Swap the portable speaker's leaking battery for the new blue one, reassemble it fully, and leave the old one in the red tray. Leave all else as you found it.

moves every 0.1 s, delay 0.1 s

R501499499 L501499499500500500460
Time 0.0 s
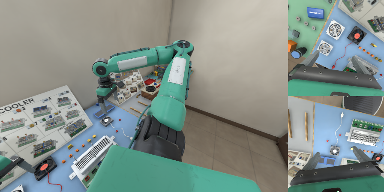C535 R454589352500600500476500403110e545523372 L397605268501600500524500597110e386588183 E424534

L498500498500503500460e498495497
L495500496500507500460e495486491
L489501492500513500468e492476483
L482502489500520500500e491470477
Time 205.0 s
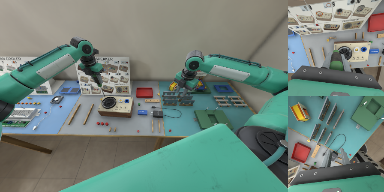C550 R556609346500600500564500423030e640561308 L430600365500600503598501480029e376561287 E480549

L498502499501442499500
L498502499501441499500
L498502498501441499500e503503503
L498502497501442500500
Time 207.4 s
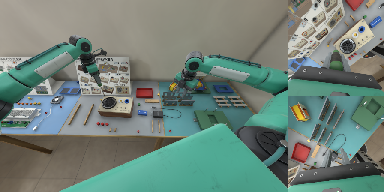C550 R556610345500600500564500423030e640561308 L430598364503600502545500411029e376560287 E480549

L500499496499558500500e502497502
L499499496499556500500e502496502
L498498497500557500500e502498502
L498499497500558500500
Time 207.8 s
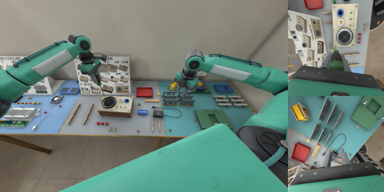C550 R556609345500600500564500423030e640561308 L430596363503600499461500408029e376558287 E480549

L498500497500557500500
L498500498500557500500e503498503
L498500498500554500500
L498500498500534500500
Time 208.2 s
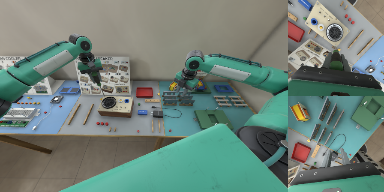C550 R556609345500600500564500423030e640561308 L430597363501600497405500468029e377558287 E480549

hold
hold
L500499499500500500500
hold
hold
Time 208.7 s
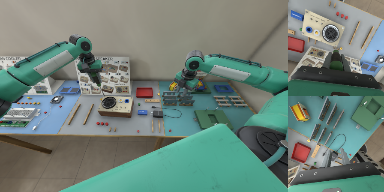C550 R556609345500600500564500423030e640561308 L430597363500600497401500488029e377558287 E480549

L499500499
L500502499
L500505498
L500507498500497500500
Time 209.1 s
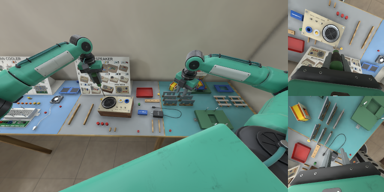C550 R556609345500600500564500423030e640561308 L430598363500600497401500488029e377558288 E480549

L500504499500476499500
L501502499500454499500e501502501
L502502499501444499500
L502502500501442499500
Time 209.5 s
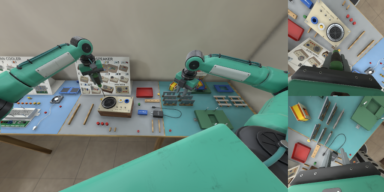C550 R556609346500600500564500423030e640561308 L430599363502600498416500446029e377559288 E480549

L501502500500442499500e501503501
L501502501500443499500
L501502501501442499500
L500502501501441499500
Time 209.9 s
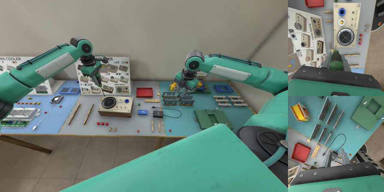C550 R556609346500600500564500423030e640561308 L431600364502600500486500401029e376560287 E480549

L500502501501442499500e501503501
L499502501501442499500
L499502500501442499500
L499502500501442499500e500503499
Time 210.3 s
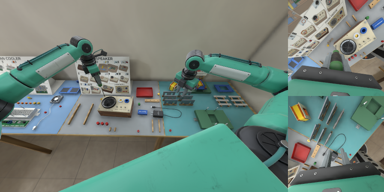C550 R556609346500600500564500423030e640561308 L430599365501600502566501425029e376560288 E480549

L498502500501441499500
L498502500501441499500
L498501499501441499500e502504502
L498501499501442499500
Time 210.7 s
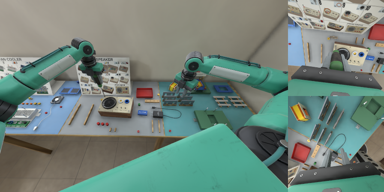C550 R556610346500600500564500423030e640561308 L430601365499600503600501501029e377563288 E480549

L498501498501441499500
L498501498501441499500e501503500
L498501497502442499500
L499501497501441500500
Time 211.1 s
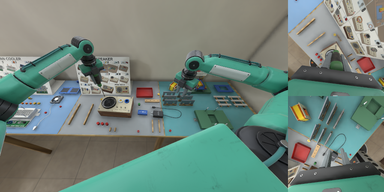C550 R556609346500600500564500423030e640561308 L429600365497600501564501577029e377563288 E480549

L499501497501441500500e503506502
L499500498501446499500
L499495498501467499500e500493501
L500490498501493499500e499482501
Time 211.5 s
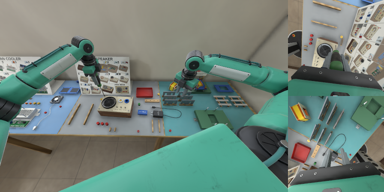C550 R556609345500600500564500423030e640561308 L429599364497600498489501599029e378564289 E480549

L500489499501523499500e497485498
L500494500500546500500e500493500
L499499500500556500500e501497502
L500499501499557500500
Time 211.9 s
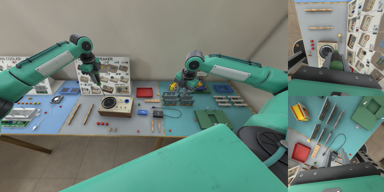C550 R556609345500600500564500423030e640561308 L429597364497600501531500595029e377559288 E480549

L501499500499557500500
L502498500500558500500
L501499499500557500500e499497499
L501499498499558500500
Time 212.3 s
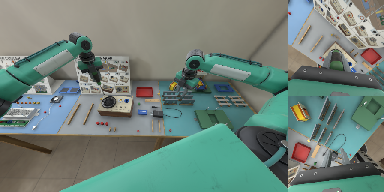C550 R556608345500600500564500423030e640561308 L430596365499600503592500539029e377558288 E480549

L501499498499557500500
L501500498500557500500
L501499498500557500500
L501499497500558500500e500498500
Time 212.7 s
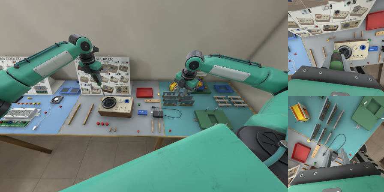C550 R556609345500600500564500423030e640561308 L430597365501600503589500455029e376558287 E480549

L501499497500557500500
L500498497499557500500
L500499496499557500500
L500499497500558500500e501498501
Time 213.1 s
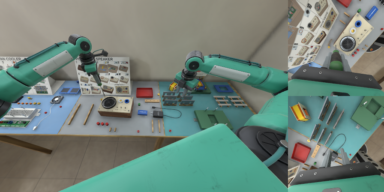C550 R556610345500600500564500423030e640561308 L431597364503600500525500403029e376558287 E480549

L499499497500558500500
L498499497500557500500
L498499497500557500500
L498500497500558500500e502498502
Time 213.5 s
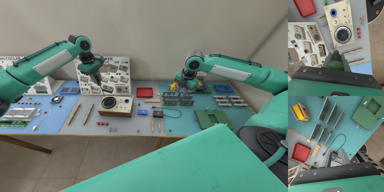C550 R556609345500600500564500423030e640561308 L430597363503600498443500418029e376557287 E480549

L498500497499558500500
L498500498500554500500
L498499498500534500500
L499499498500512500500
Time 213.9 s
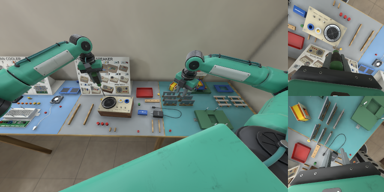C550 R556609345500600500564500423030e640561308 L430598363501600497401500484029e377557288 E480549

hold
hold
L499500499
L499502498
L499505498
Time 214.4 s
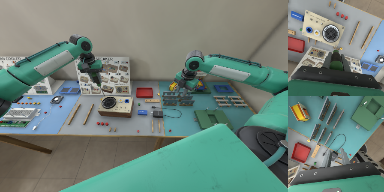C550 R556609345500600500564500423030e640561308 L430598363500600497401500488029e377557288 E480549

L500507498500496500500
L500504499500476500500e502502502
L501502499500455499500e500500500
L501502499500444499500
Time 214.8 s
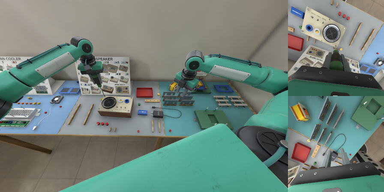C550 R556609345500600500564500423030e640561308 L430599363501600497403500474029e377558288 E480549

L502502499500442500500
L501502500500442500500
L501502500500442499500e500502500
L500502500501441499500
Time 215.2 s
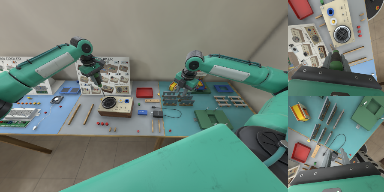C550 R556609346500600500564500423030e640561308 L430600363502600499455500411029e376559287 E480549

L500502501501441499500
L499502501500441499500
L499502501500442499500e502502502
L499502500501441499500
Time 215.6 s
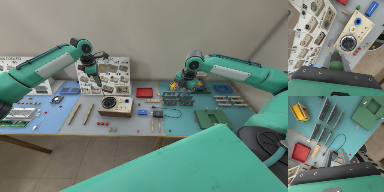C550 R556609346500600500564500423030e640561308 L430599364502600502549500413029e376559287 E480549

L499502500501442499500
L498502500501442499500e502502502
L498502500501441499500
L498502499501442499500
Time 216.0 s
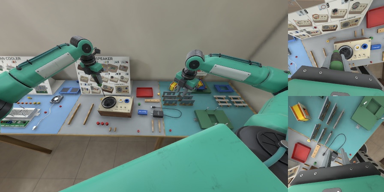C550 R556609346500600500564500423030e640561308 L430599365500600503595501470029e376559287 E480549

L498501499501442499500e501504500
L498501498501442499500
L498502498501441499500e502501502
L498501497501442499500
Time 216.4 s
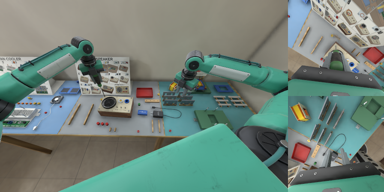C550 R556610346500600500564500423030e640561308 L429600365498600502585501553029e377561288 E480549

L499501497501442499500
L499501497501442500500
L499500497501446500500e503504502
L499495498501467499500
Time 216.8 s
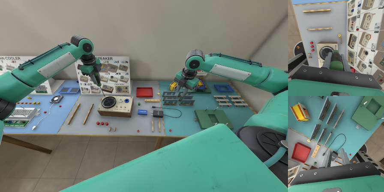C550 R556608346500600500564500423030e640561308 L429598364496600500515501599029e378561288 E480549

L499490499501493499500
L500490499500523500500
L500494500500546500500
L500498500500556500500e500494501
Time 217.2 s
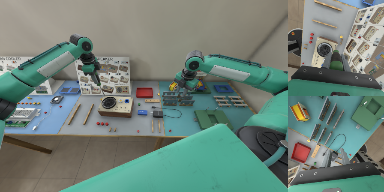C550 R556609345500600500564500423030e640561308 L429597364497600500501500600029e378561288 E480549

L500499500499557500500
L501499500499557500500
L501499500500558500500
L501499499500557500500e499498499
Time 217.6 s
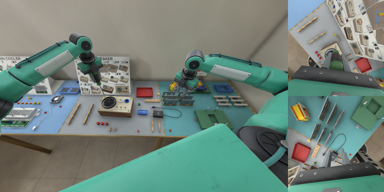C550 R556609345500600500564500423030e640561308 L429596365498600502575500566029e377559288 E480549

L501499499499558500500
L502499498499558500500
L502499498500558500500
L501498498500557500500e500498500
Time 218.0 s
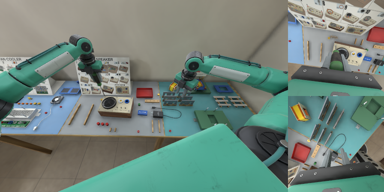C550 R556610345500600500564500423030e640561308 L430598365500600503599500486029e376560287 E480549

L501499497499557500500
L501499497500557500500
L500499497500558500500
Re499502502 L499499496500558500500e501498501
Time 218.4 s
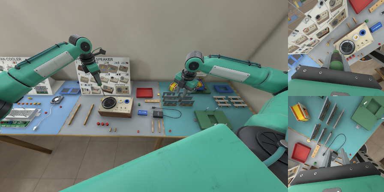C550 R556610345500600500564500423030e640561308 L431598364503600502555500416029e376559287 E480549

L499499496500557500500e500496500
L499498497500557500500
L499499497499558500500
L499500497499558500500
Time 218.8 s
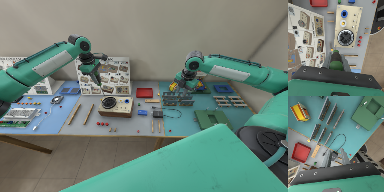C550 R556610345500600500564500423030e640561308 L430597363503600500472501404029e376558287 E480549

L498500497500557500500
L497500497500558500500e501498501
L497500498500554500500
L498499499500535500500
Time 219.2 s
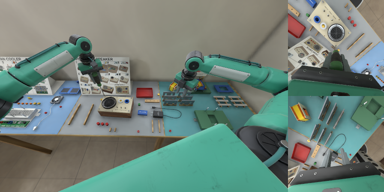C550 R556610345500600500564500423030e640561308 L430598363502600497409500458029e377558287 E480549

hold
L500499498
L500499498500500500500
hold
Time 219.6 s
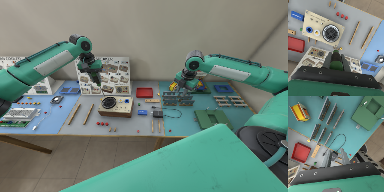C550 R556609345500600500564500423030e640561308 L430597363501600497401500488029e377557288 E480549

L500500499
L500502498
L500505498
L500507498500496500500
L500505499500476500500
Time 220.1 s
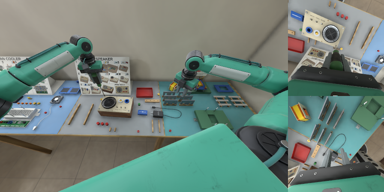C550 R556609345500600500564500423030e640561308 L430599363500600497401500488029e377558288 E480549

L501502499500454499500e501502501
L501502499500442499500
L502502500501440499500
L502502500500441499500e501503501
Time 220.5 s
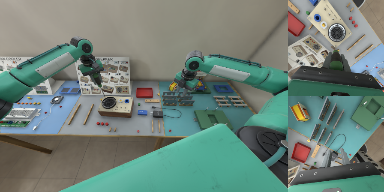C550 R556610346500600500564500423030e640561308 L430600363502600498423500436029e376559288 E480549

L501502500500441499500
L501502501501439499500
L500502501501440499500e500503500
L499501501501441499500
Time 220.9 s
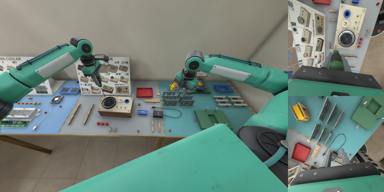C550 R556609346500600500564500423030e640561308 L431599364502600500501500400029e376560287 E480549

L499502501501440498500
L499501500501439499500e501502501
L499501500501440499500
L498501500501440499500
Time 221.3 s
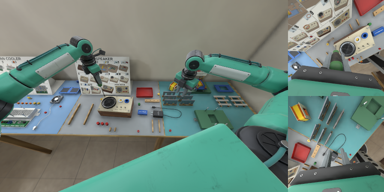C550 R556609346500600500564500423030e640561308 L430599365501600503578501437029e376560287 E480549

L498501499501440499500
L498501499501440499500e501503500
L498501498501440499500
L498501498501440499500
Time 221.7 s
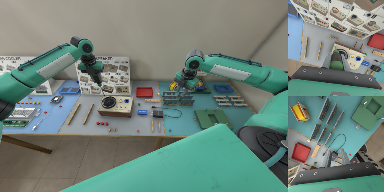C550 R556609346500600500564500423030e640561308 L429599365498600503595501532029e377561288 E480549

L498501498501440499500e502505501
L498501497501441499500
L499501497501445499500e501504500
L499501498501464499500
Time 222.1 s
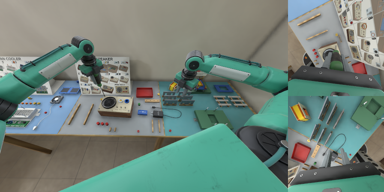C550 R556609346500600500564500423030e640561308 L429599364496600501536501593029e378562288 E480549

hold
hold
hold
R491499499500499500540 L500494499
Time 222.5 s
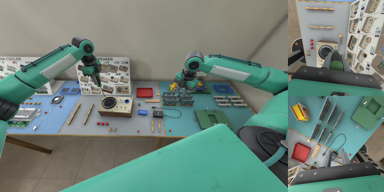C550 R556610346500600500564500423030e640561308 L429600364496600500516501599029e378563288 E480549

R481500500500497500540 L499486498
R468500500500495500540 L496477494e495478498
R457500500500494500540 L492474488500502500500e491474493
R449500500501493500536 L486480477500505500500e482480484
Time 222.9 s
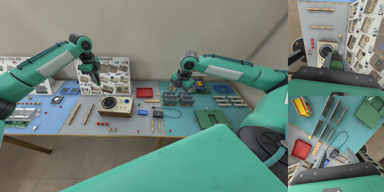C550 R548610346500600499567500426074e635563315 L428595363497600500516500599029e377558287 E480549

R444501500501492500500 L481489466500508500500e472484473
R442501500500491500500 L475494457500509499500e466490465
R442502500500491500500 L473497452499510499500
R442502500501491500500 L472498450499511500500
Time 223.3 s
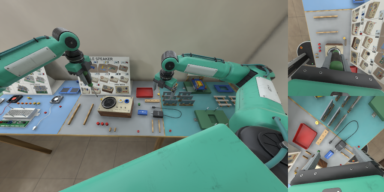C550 R522611346500600499577500436110e611568337 L419589348497600501528499596029e362551272 E480549

R443501501501492500500 L472498450499511500500
R443501501500492500500 L472497450499511500500
R443502500500491500500 L472497450499511500500
R443502500501491501500 L472498451499511500500
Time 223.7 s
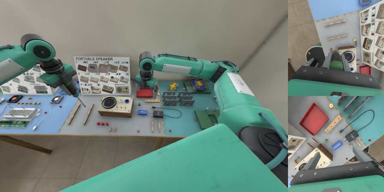C550 R501612347501600499583499444110e592570346 L409588330497600502541500591029e352553258 E480549

R444501501501492501500 L473498451499511500500
R444501501500492501500 L473497451499511500500e483499447
R444502501500491500500e445496506 L473497452500511500500
R445502502501491500500e443496502 L476497455500510500500
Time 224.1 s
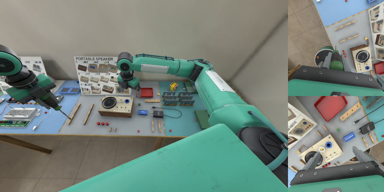C550 R476612348500600499590499455110e568571351 L397588310497600502555500583029e344553235 E480549

R445501502501492501500e446496499 L478497459499509501500
R449502502501492501500e450497496 L484498470499507501500
R455501502501493501500 L491498481499504500500
R467500502500495501500 L497498491
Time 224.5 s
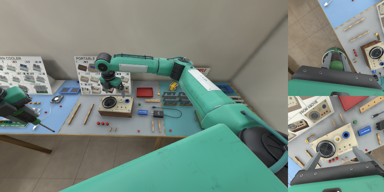C550 R453613349501600500595499467110e545569352 L387587294497600502566500575029e341554215 E480549

R479500501500496501500 L500499497500501500500
R491499501
hold
hold
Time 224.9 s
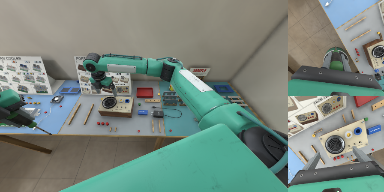C550 R442614349501600500596499473110e534568349 L386587291498600502567500574029e341554212 E480549

hold
hold
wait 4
R503500500 L503498500
L504498500
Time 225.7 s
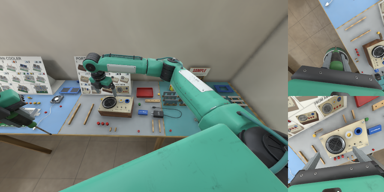C550 R442614349500600500596500473110e534568349 L386587291498600502567500574029e341554212 E480549

hold
hold
hold
L501499499
hold
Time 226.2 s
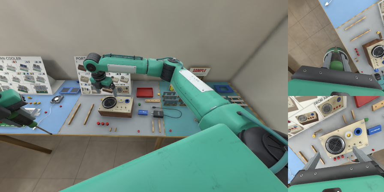C550 R442614350500600500596500473110e535568349 L387587291498600502567500574029e341554213 E480549

hold
R501505498500500500496
R500512498
R498522497
R498528496
